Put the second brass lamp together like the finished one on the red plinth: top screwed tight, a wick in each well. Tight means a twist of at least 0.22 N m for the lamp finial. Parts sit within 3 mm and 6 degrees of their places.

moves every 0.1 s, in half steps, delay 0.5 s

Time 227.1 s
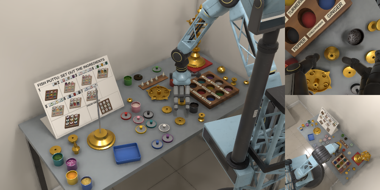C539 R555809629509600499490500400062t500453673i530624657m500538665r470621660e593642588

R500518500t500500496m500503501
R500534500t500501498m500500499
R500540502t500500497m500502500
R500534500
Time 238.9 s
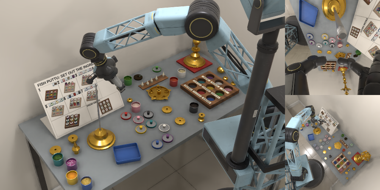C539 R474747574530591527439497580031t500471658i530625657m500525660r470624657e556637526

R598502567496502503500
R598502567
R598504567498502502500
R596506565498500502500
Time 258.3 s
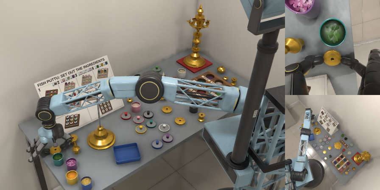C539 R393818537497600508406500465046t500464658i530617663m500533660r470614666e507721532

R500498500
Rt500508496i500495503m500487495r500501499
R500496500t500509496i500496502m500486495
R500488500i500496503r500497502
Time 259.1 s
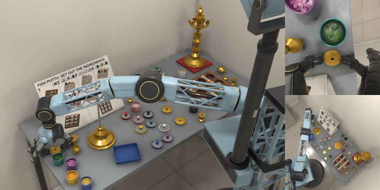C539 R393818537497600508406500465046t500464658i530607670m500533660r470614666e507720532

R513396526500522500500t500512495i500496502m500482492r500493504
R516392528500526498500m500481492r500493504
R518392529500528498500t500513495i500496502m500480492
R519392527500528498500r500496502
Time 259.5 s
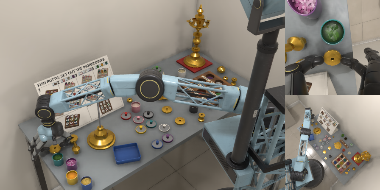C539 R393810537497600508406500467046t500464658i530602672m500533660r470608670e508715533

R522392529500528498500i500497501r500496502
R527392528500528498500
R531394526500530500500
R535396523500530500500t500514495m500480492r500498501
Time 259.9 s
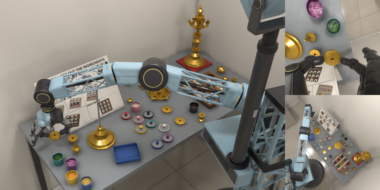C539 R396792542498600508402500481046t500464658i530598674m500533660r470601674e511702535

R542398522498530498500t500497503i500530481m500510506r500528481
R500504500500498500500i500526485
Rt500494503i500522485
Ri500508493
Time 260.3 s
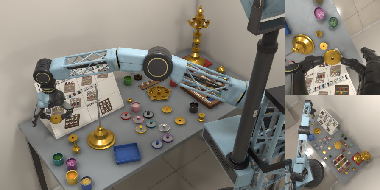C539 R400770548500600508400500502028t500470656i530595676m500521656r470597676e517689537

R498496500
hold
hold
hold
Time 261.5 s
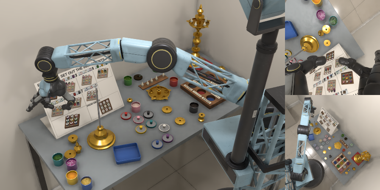C539 R402763549500600509400499509034t500470658i530624657m500527660r470624657e518685537

R518594440498530500500t500495503
R518598440498532500500
R519598444496534501500
R520598456494532501500
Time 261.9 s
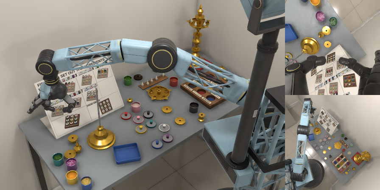C539 R404769545500600508401499515040t500468657i530624657m500530660r470624657e518685535

R520596474494526503500
R519588492494516503500
R517568508494508503500
R512546514494502503500
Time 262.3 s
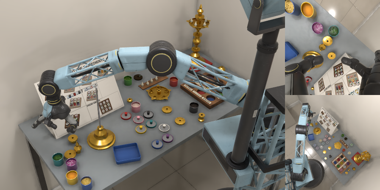C539 R407788533502600507407500537052t500461661i530624657m500536663r470624657e516687530

R505522509
hold
hold
hold
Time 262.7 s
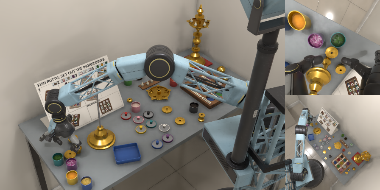C539 R411809529501600502414500552052t500461661i530624657m500536663r470624657e515691531

R502510502
R502522502
R504528503
R502522502
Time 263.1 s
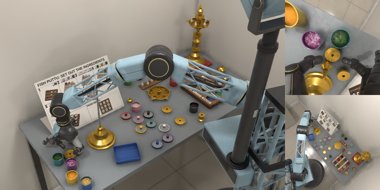C539 R412812530500600500414500551052t500461661i530624657m500536663r470624657e515691533

R502516502
R500514500t500503497m500499497
Rt500506497m500496497
Rm500495497
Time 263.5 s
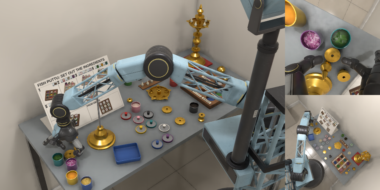C539 R412815530500600500414500551052t500461661i530624657m500536663r470624657e514693533

Rt500498500
Rt500499500i500500501
Rt500502500i500497503m500495498r500495504
Rt500505498i500494505m500494498r500493506
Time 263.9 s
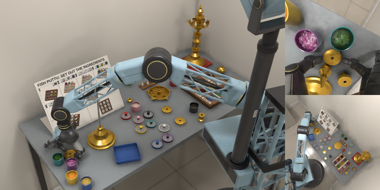C539 R412819530500600500414500551048t500464659i530624657m500535661r470624657e514695533

Rt500506497i500493506m500493498r500493506
Ri500492506m500492497r500493505
Rt500506497i500492506m500491497r500493505
Rt500507497i500493505r500493505
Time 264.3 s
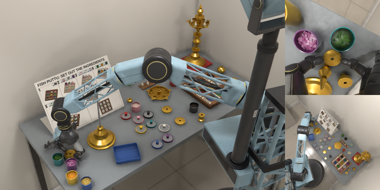C539 R412819530500600500414500551047t500463659i530625657m500533660r470624657e514695533

Ri500494504m500489496r500494504
Rt500508497i500494504r500495503
Ri500495503m500488495r500495503
R502498500t500509496i500495503m500487495r500495503
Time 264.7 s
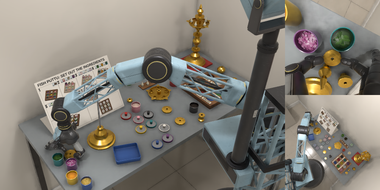C539 R412819530500600500414500551047t500464659i530616664m500533660r470615664e514695533

Ri500495503m500486495r500495503
Rt500510496i500494503r500494503
Ri500494503m500485494r500494503
Rt500511495i500494503m500484493r500494504
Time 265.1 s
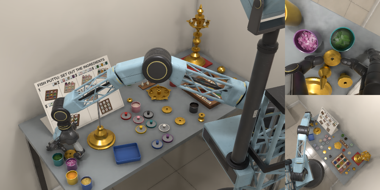C539 R412818530500600500414500551046t500464659i530609668m500533660r470609668e514695533

Ri500494503m500483493
Rt500512495i500494503m500482493r500494504
hold
Rt500513495i500495503m500481492r500494503
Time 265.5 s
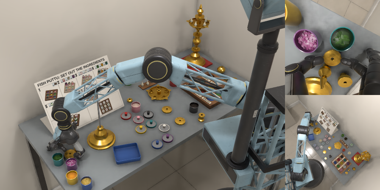C539 R412818530499600501414499551046t500464659i530605671m500533660r470605670e514694533

hold
R500500500i500494503m500480491r500493503
R494496501t500513494i500493504r500493504
R488492502r500492504
R483488504
R486476502i500496502r500495502
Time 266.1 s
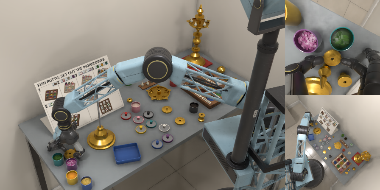C539 R412818530499600501414499551046t500464659i530603672m500533660r470604672e514694533

R490460503
R497440504
R503428504500502500500
R513414510500506500500
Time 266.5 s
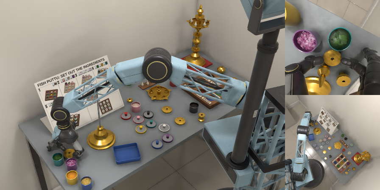C539 R410817531500600501414500551046t500464659i530597675m500533660r470597675e513696533

R524400517500510500500
R533388525500512500500
R537386525498512500500e546420518
R539388525498514498500e548424518
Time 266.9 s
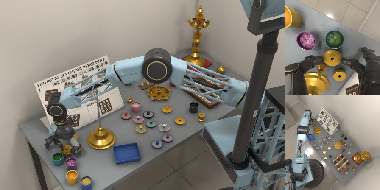C539 R409806532500600500414500552046t500464659i530595676m500533660r470595676e515691533

R539388529500514498500e549430514
R539386527500512498500e549432509
R539386527500510498500
R539386529500510498500
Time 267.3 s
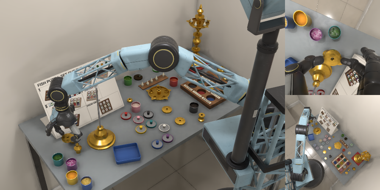C539 R414788535499600500418499557046t500464659i530595676m500533660r470594676e523675535

R539388529500508498500
R540388530500506498500
R544390532
R550396535498498500500
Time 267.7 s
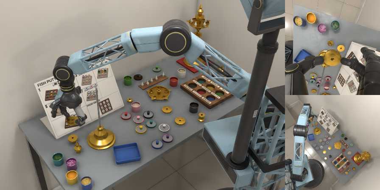C539 R422765540499600500424500565046t500464659i530595676m500533660r470594676e534661538

R559406542498490500500
R568428551500488498500
R576458554500492498500
R570486550
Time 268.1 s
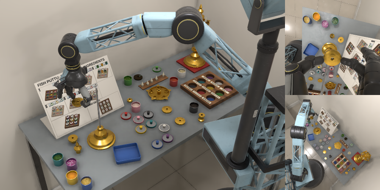C539 R431740547500600500427499569046t500464659i530595676m500533660r470594676e544649538

R555500540
R531504524
R513504510
hold
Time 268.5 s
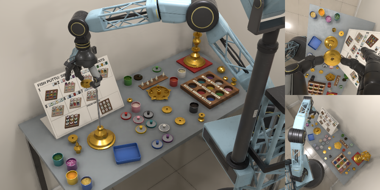C539 R442726555499600500423500564046t500464659i530595676m500533660r470594676e558639541

hold
hold
R488508484502502498500
R478516471504502497500
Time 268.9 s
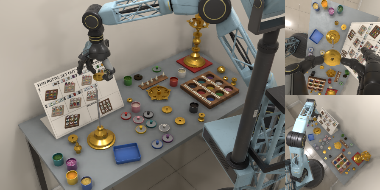C539 R452726562500600500423500564046t500464659i530595676m500533660r470594676e564635543

R476522469506500497500
R483522480
R495518491
R499518496
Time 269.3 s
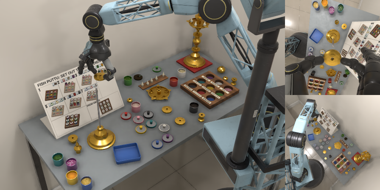C539 R452727561500600500423500564046t500464659i530595676m500533660r470594676e563635542

R500518498
R500518500502500500500
R500524500507500495500
R500528498511500489500
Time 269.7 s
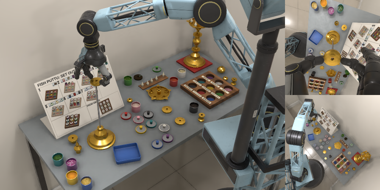C539 R448731557502600503423499564046t500464659i530595676m500533660r470594676e558638540

R500532498518500486500
R501534496522500483500
R501532496525500481500
R499536496525500479500
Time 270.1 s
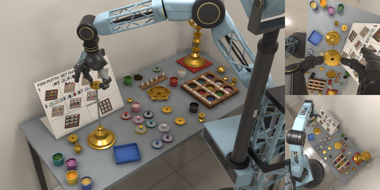C539 R448736557503600505424499564046t500464659i530595676m500533660r470594676e557639540

R500534498525500479500
R501530496525500479500
R500530498525498479500
R501534496525498479500
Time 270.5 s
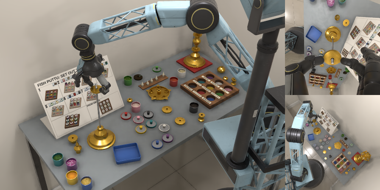C539 R447742556514597518424499565046t500464658i530595676m500533660r470594676e549644535

R500550498520500483500
R502568498514500488500
R502586500
R504594501
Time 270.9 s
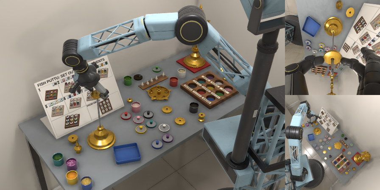C539 R447749556528590534424499564046t500464658i530595676m500533660r470594676e539653528

R504598501502500500500
R504598501
R504596499
R504590501
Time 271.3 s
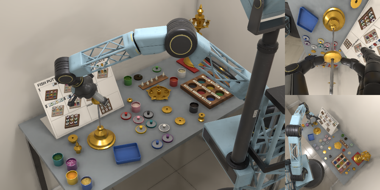C539 R447761556535583543423499564046t500464658i530595676m500533660r470594676e530662524

R504576501
R504558501
R504540501
R504530501t500509497m500484494
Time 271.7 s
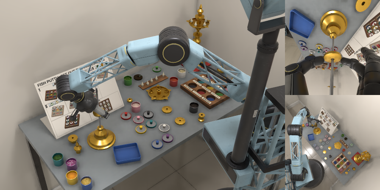C539 R447778556535583544424499564046t500465658i530595676m500533660r470594676e525670524

R504520501t500503499m500494498
Rt500500501m500500501
R504502501t500499500m500501500
Rt500499502m500501500
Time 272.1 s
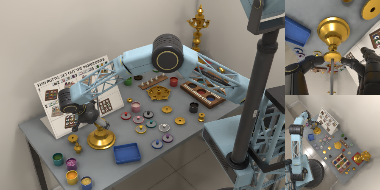C539 R447793556535583544423499564046t500465658i530595676m500533660r470594676e521676524

Rt500498502m500501500
Rt500496506m500503504
Rt500497505m500504505
Rm500503505
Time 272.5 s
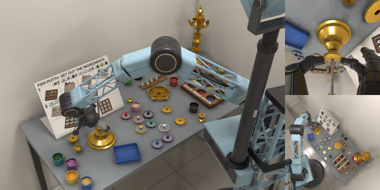C539 R447796556535583544423499564047t500465658i530595676m500534661r470594676e521677524

Rt500502498m500500501
Rt500497502m500503503
Rt500483511i500498501m500518511r500498501
Rt500464514i500497501m500537514r500497501
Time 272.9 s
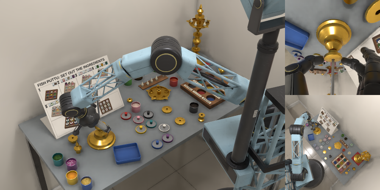C539 R447796556535583543423499564054t500461663i530595676m500538664r470594676e521677524

Rt500456510i500496502m500544509r500496502
Rt500463502m500529502
hold
Rt500490498m500506499
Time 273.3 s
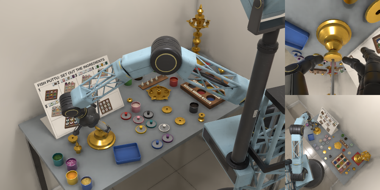C539 R447796556535583543423499564076t500452671i530594677m500550673r470594677e521677524

hold
hold
R488498486
R474494468
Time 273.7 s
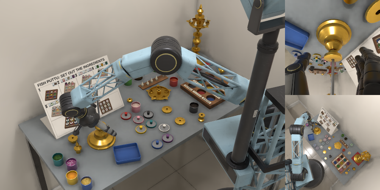C539 R447796556535583543423499564152t500412677i530591678m500586679r470591678e521677524

R464484455
R463472457498500500500
R475440475496502501500
R490410497495502505500e524458515
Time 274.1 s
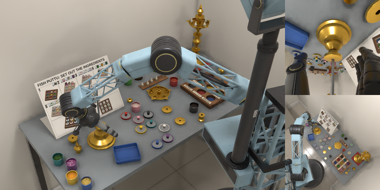C539 R446796554535583543423499564153t500407676i530591678m500591678r470590678e520678523

R506388515493502507500e539432525
R515384522491502507500
R524390529491504505500
R534394535491504505500
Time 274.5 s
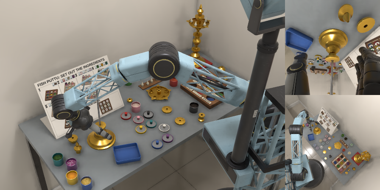C539 R440790547535584542424500565153t500407676i530591678m500591678r470590678e519680520

R549402543491506507500
R560410548491506507500t500501500i500499500m500499500r500499500
R572426554491506507500t500504500i500495500m500495500r500496500
R581440557493506507500t500508500i500492500m500492500r500492500
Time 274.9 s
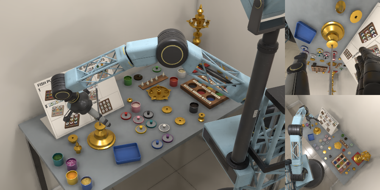C539 R443765552531588537425499566153t500407676i530591678m500591678r470590678e528666525

R589456560493506505500t500510500i500490500m500490500r500490500
R595468563493506505500t500510499i500490499m500490499r500490499
R596482565493504505500t500509499i500490499m500490499r500490499
R599490563493506505500t500507500i500490500m500490500r500490500
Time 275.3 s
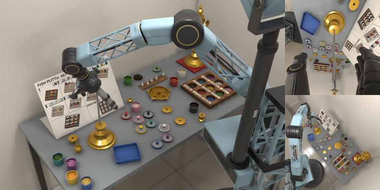C539 R454749561528591531427499568153t500409676i530589678m500589678r470589678e543649531

R601500562493506505500t500506500i500490500m500490500r500490500
R599508561t500506500i500489500m500489500r500489500
R599514559496504503500t500507499i500489500m500489500r500489500
R599518559496504503500t500508499i500489500m500489500r500489500
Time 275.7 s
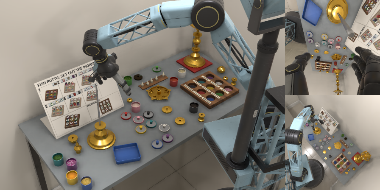C539 R473743573524593526429499571131t500421676i530575678m500575678r470575678e561635536

R599522559496506503500t500509499i500488500m500489500r500489500
R599526559496504503500t500509500i500488500m500488500r500488500
R597528557496504503500t500510500i500488500m500488500r500488500
R597530557497504504500t500510500i500489500m500488500r500488500
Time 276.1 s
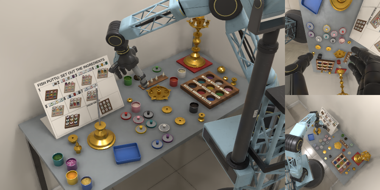C539 R496745587522595521432499573108t500430676i530561678m500561678r470561678e576627538

R597530557497506504500t500511500i500488500m500488500r500488500
R597532557497504504500t500510500i500488500m500488500r500488500
R595532557497504504500t500510500i500490500m500490500r500490500
R595532559497506504500t500511500i500495500m500495500r500495500
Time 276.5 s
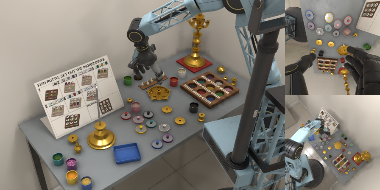C539 R513750597520596518434500575088t500438676i530549678m500549678r470549678e587623540

R595532559496506503500t500512500i500497500m500497500r500497500
R597536559495504505500t500512500
R597536557497504506500t500501500
R595536557497506504500t500505499i500496499m500496499r500496499
